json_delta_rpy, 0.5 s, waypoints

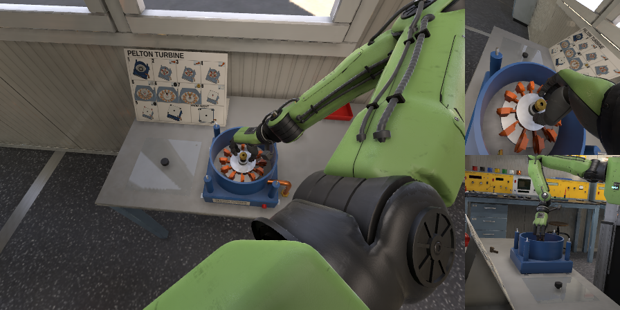R 372 -294 137, -3 2 -100, 95 30 -2, 40, tips 15 19 124, 24 74 125, 6 75 126, -10 40 66. Base. Head -37 57. Camera 105 -43 707, 43 -33 -84, -61 -80 0

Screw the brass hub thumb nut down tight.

{"arm": {"position": {"x": 0.6, "y": 0.1, "z": -2.4}, "rotation": {"roll": -0.7, "pitch": -1.9, "yaw": 30.5}, "grip": 0.41, "thumb": {"thumb_x": 0.0, "thumb_y": 0.1, "thumb_z": 0.0}, "index": {"index_x": 0.5, "index_y": -0.2, "index_z": 0.0}, "middle": {"middle_x": 0.0, "middle_y": 0.1, "middle_z": 0.0}, "ring": {"ring_x": 0.0, "ring_y": 0.2, "ring_z": -0.1}}, "base": {"forward": 0.1, "left": 0.0, "turn_left": 0.0}}
